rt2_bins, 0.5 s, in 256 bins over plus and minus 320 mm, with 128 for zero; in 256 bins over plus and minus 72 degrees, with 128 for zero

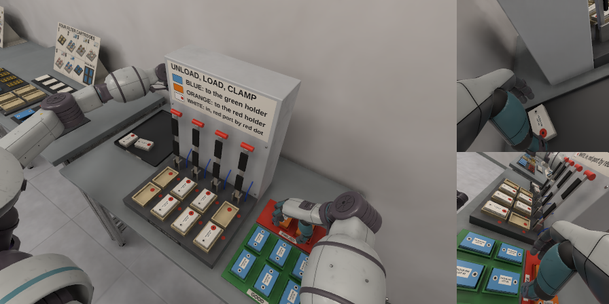R 655 -558 94, 0 0 -100, 27 96 0, 63, tips 21 16 153, 30 99 155, 5 100 155. L 961 132 31, -1 -1 -100, -18 98 -1, 89, tips 21 -3 153, 30 -112 155, 6 -113 154. Base. Camera 224 -557 795, 62 35 -70, 54 -84 6

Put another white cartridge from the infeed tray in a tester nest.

0 128 128 128 128 128 128 121 128 128 128 128 128 128 128 128 128 130 128 126 128 128 129 63 128 128 128 128 128 128 128 128 128 128 128 128
